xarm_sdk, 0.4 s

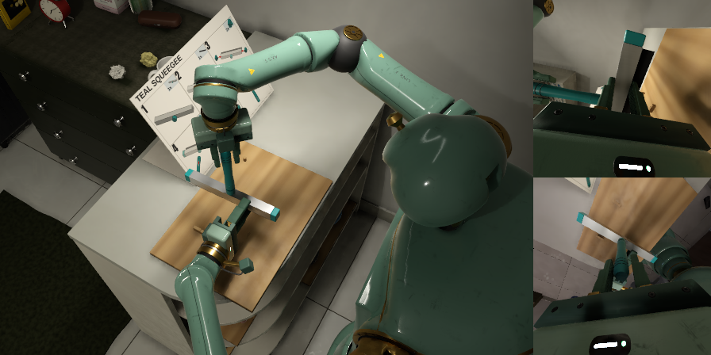R 519 -63 283, 0 1 -100, -73 -68 0, 30. L 473 -46 144, 1 -100 0, 0 0 -100, 25. Base. Camera 131 428 1090, 29 -49 -82, -88 -48 -2
right.set_servo_cartesian([518.6, -62.5, 282.5, -179.8, 0.3, -47.0])
right.set_gripper_position(235)
left.set_servo_cartesian([473.3, -45.8, 144.2, -90.3, 0.1, -179.7])
left.set_gripper_position(195)
base.move(0.0, 0.0, 0.0)

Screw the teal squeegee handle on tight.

right.set_servo_cartesian([518.4, -63.4, 282.9, -179.5, -0.2, 5.8])
left.set_servo_cartesian([473.0, -46.0, 144.8, -90.2, 0.3, -179.7])
left.set_gripper_position(0)
base.move(-0.1, 0.0, 0.0)
